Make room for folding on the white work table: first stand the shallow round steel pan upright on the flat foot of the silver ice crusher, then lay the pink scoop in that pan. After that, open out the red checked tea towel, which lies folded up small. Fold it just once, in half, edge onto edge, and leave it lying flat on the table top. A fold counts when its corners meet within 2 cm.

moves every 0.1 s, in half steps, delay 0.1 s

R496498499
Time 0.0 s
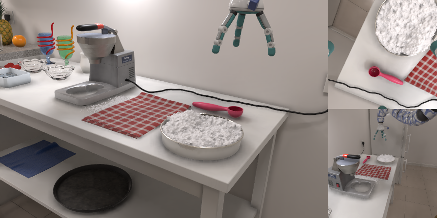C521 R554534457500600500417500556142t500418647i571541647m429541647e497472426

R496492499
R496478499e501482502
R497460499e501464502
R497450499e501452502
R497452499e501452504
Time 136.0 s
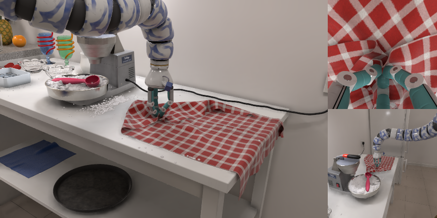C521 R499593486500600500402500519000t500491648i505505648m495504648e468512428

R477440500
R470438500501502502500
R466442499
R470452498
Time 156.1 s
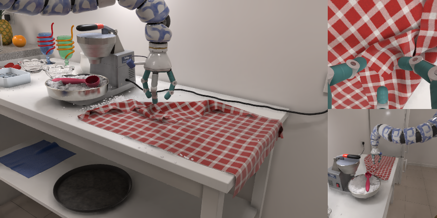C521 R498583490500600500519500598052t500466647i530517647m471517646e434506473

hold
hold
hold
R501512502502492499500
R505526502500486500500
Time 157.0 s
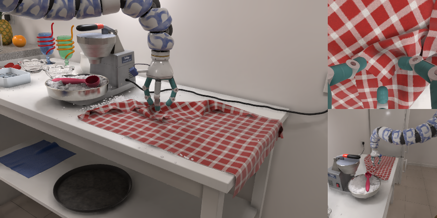C521 R500591491500600499509501600052t500466647i530517647m471517646e438510471

R501538502
R498532501
R496522499
hold
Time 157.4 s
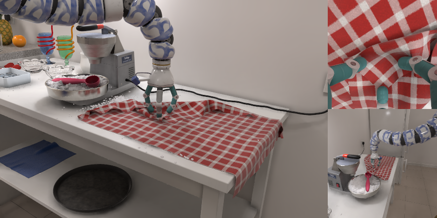C521 R501597492500600500506500600052t500466647i530517647m471517646e439513469

hold
hold
hold
hold
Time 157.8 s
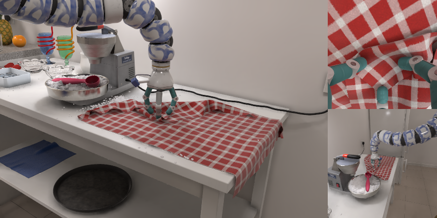C521 R500597491500600500506500600052t500466646i530517647m471517646e439514469

R499498498
hold
R501498497
hold
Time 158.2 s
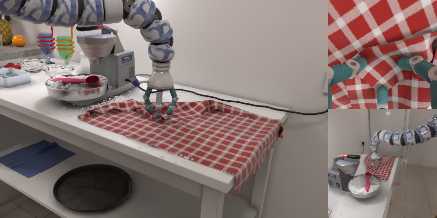C521 R501597491500600500506500600052t500466646i530517647m471517646e439514469

hold
hold
Rt500504500i495497500m504498500
hold
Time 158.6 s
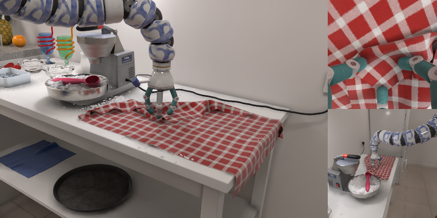C521 R501597491500600500506500600050t500467646i529517647m471517646e440514468

Rt500505500i495497500m504497500
Rt500504500i495497500m504497500
Rt500504500i495497500m504497500
Rt500504500i495497500m504498500
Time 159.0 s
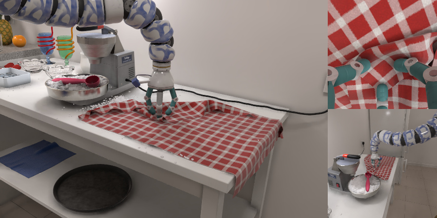C521 R501597491500600500506500600037t500473646i522513647m477513647e440514468

Rt500504500i495497500m504498500
Rt500504500i495497500m504498500
Rt500504500i495497499m504498500
Rt500504500i495497499m504498500
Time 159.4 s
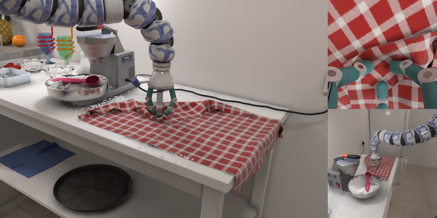C521 R501597491500600500506500600026t500478646i516509647m481511647e440514468

Rt500504500i495497500m504498500
Rt500504500m504498500
Rt500504500i496498500m504497500
Rt500504500i495497500m504497500
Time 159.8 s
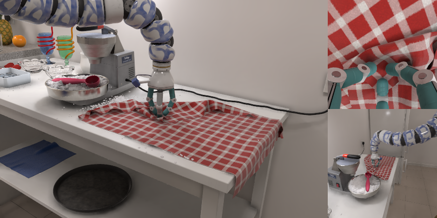C521 R501597491500600500506500600015t500483646i511507647m486508647e440514468

Rt500504500i495497500m504497500
Rt500504500i495497500m505498500
Rt500504500i495497500m505498500
Rt500505500i495497500m505497500
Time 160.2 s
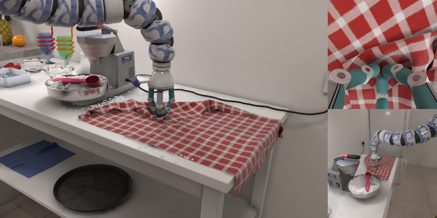C521 R501597491500600500506500600004t500488646i506503647m491506647e440514468

Rt500505500i495497499m505497499
Rt500505500i495497499m506497499
Rt500506500m506497499
Rt500507499m507497499
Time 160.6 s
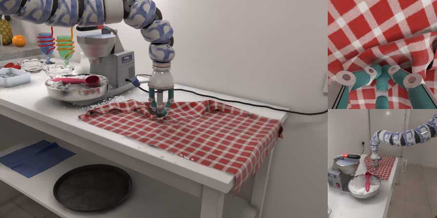C521 R501597491500600500506500600000t500491648i505503649m492504648e440514468

Rt500508499m508496498
Rt500509495i488493493m511494493
Rt500522486i472484478m527484479
Rt500533475i461477460m539477461
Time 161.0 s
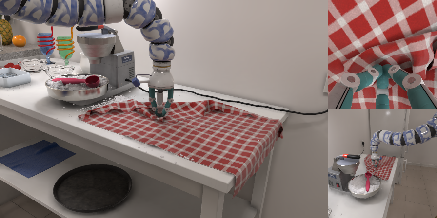C521 R501597491500600500506500600000t500494648i505503649m494503648e440514468

Rt500535472i458475453m541476455
Ri459475454
Rt500534473m541477456
hold
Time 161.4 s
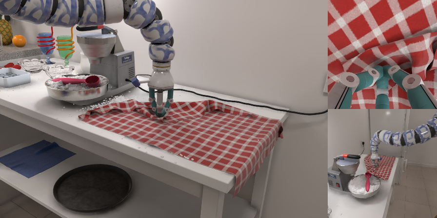C521 R501597491500600500506500600000t500495647i504503649m495503648e440514468

hold
R498480501500498500500
R497462503500496500500
R498446507500494500500
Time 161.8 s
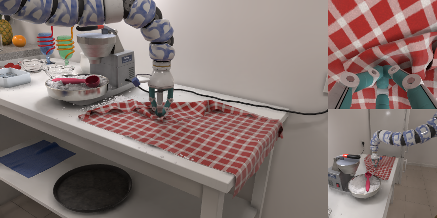C521 R501595491500600500505500600000t500495647i504503649m495503648e439512469

R498440513500490500500
R498436524500484500500
R498432532499480498500t500500499i499499498m501499498e501454527
R497436535500478500500i500500498m500499498e503456527
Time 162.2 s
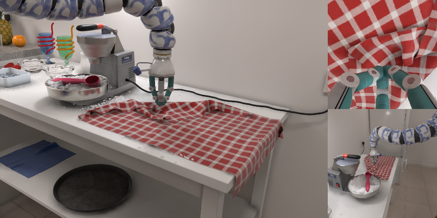C521 R501585494500600500498500600000t500494647i505504649m494503648e438507472

R497446533500480500500t500500499
R497464522t500515491i482489486m519488486
Rt500512493i486491490m515490490
Rt500504498i495497497m506496497
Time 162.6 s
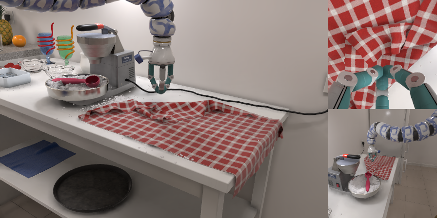C521 R501578499500600500489500599000t500494646i505504647m494503647e439503475

Rm505496497
hold
Rm505496497
Rt500504498
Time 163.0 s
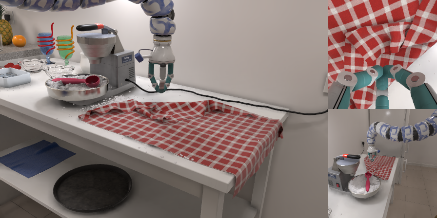C521 R501578499500600500489500599000t500493647i506504648m493504647e439502475

R499504496500502500500t500498499i500500498m500500498
R499512490500506500500t500483500i513508500m487507500
R497518486500508500500t500473500i523514500m477513500
R497520484500510500500t500475500i523513500m477513500
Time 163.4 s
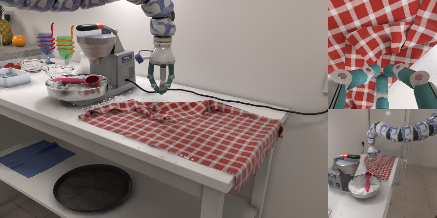C521 R501580498500600500491500600025t500477647i516511647m483509647e439503475

R497522484500510500500
R497522484500510500500t500495500m494504500
R495522485500510500500t500499500i502501500
R495522485500510500500t500501500
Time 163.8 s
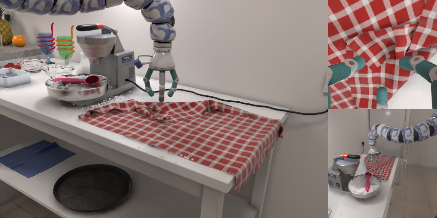C521 R501583495500600500497500600057t500463647i531519647m469518647e439506473

R495522485500510500500
R495522485500510500500i500499500
R495522485499510498500t500501500i499499500m501500500
R495522485499510498500
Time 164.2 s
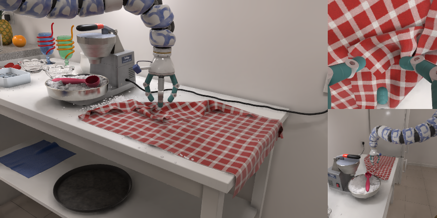C521 R501587493500600500503500600056t500465647i531518647m469518647e438508472

R496516489
R498508494500504500500
hold
hold
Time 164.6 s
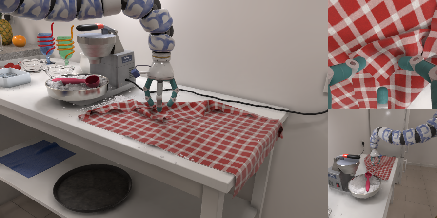C521 R501590492500600500506500600054t500465647i530518647m469518647e438510471

R497498499
hold
hold
R503508497
R507520495
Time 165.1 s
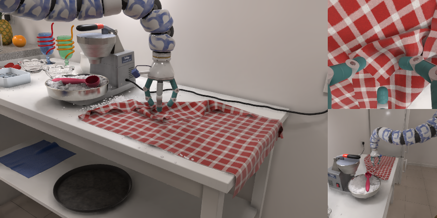C521 R501590492500600500506500600054t500465647i530518647m469518647e438510471

R507528495
R502530495
R499528498
R497526499
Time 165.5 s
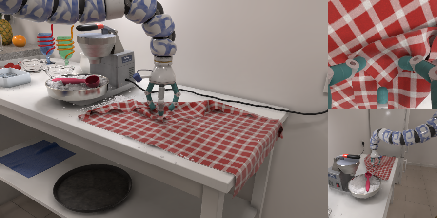C521 R502594491500600500506500600054t500465647i530518647m469518647e440513469

R497518499
hold
hold
hold
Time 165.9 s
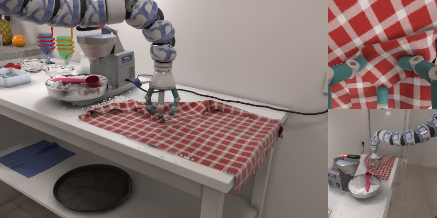C521 R502597491500600500506500600054t500466647i530518647m470518647e441514468

Rt500504500i496497500m505497500
Rt500505500
Rt500505500i495497500m505497500
Rt500505500i495497500m505497500
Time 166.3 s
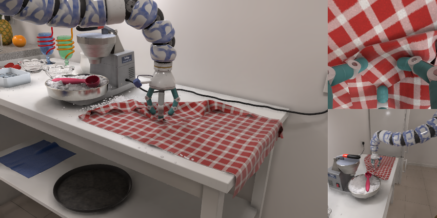C521 R502597491500600500506500600046t500470646i527515647m473516647e441514468

Rt500505500i495497500m505497500
Rt500505500i495497500m505497500
Rt500505500i495497500m506497499
Rt500505500i495497499m506497499
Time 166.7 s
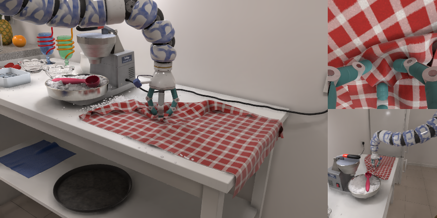C521 R502597491500600500506500600033t500476647i521512647m478513647e441514468

Rt500505500i495497499m505497499
Rt500505500i495497500m504497500
Rt500505500i496498500m504497500
Rt500505500i496498500m504498500
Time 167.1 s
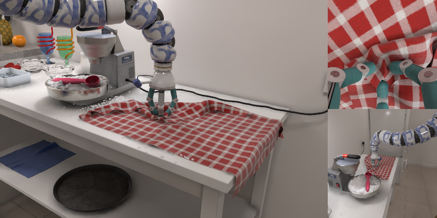C521 R502597491500600500506500600023t500481647i517509647m483510647e441514468

Rt500505500i495497500m505497500
Rt500505500i495497500m505497500
Rt500506500i495497500m505497500
Rt500506499i494497499m505497499
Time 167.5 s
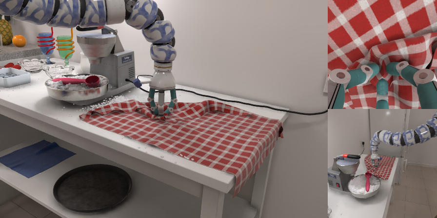C521 R502597491500600500506500600013t500487647i513507648m487507647e441514468

Rt500507499i493496499m506497499
Rt500502499i493496499m506497499
Rt500503499i497498499m503499499
Rt500515492i482490488m517491489
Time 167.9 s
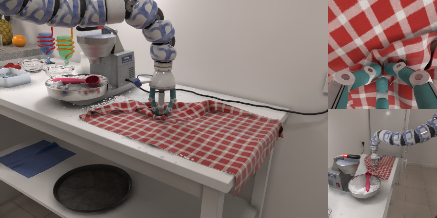C521 R502597491500600500506500600008t500489648i511506649m489506648e441514468

Rt500527483i469482474m531483475
Rt500533475i461478461m538478462
Rm537479463
hold
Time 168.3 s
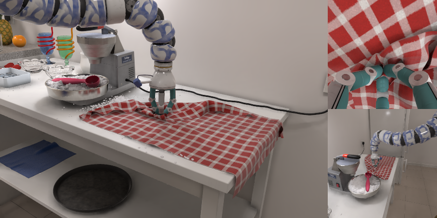C521 R502597491500600500506500600002t500492646i508505647m492505646e441514468

Rm536479464
hold
hold
R496482501
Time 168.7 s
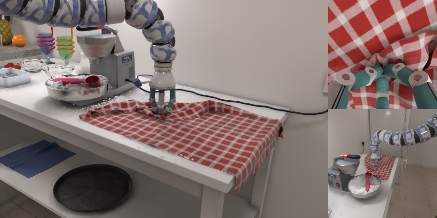C521 R502597491500600500506500600002t500492646i508505647m493505646e441514468

R497464503500496500500
R496446508500494500500
R498438511500490500500e498460520
R498434524500484500500e498458524
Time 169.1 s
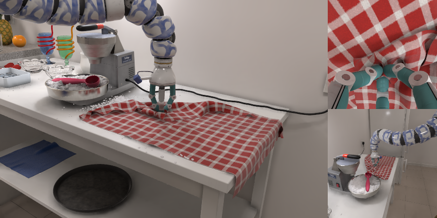C521 R502592492500600500504500600002t500492646i508505647m493505646e440510470

R497432533500480500500e503454527
R496434537500478500500e501460527
R495444535500480500500
R495462523
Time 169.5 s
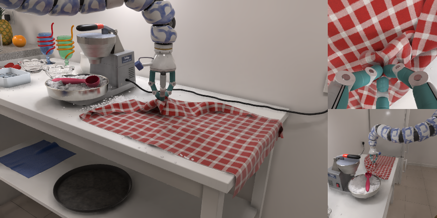C521 R502581497500600500493500600002t500492646i508505647m493505646e439504474

hold
hold
hold
hold
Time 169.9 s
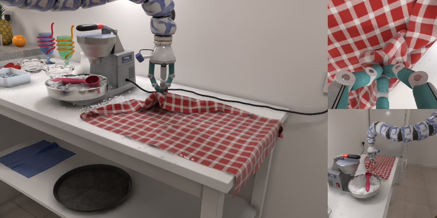C521 R502578499500600500489500599002t500492646i508505647m493505646e439502475

hold
hold
hold
hold
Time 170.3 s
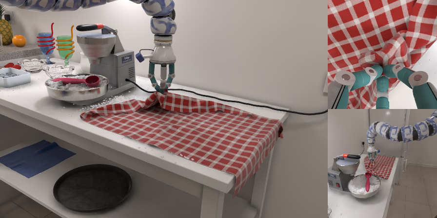C521 R502578499500600500489500599002t500492646i508505647m493505646e440502475

hold
hold
hold
hold
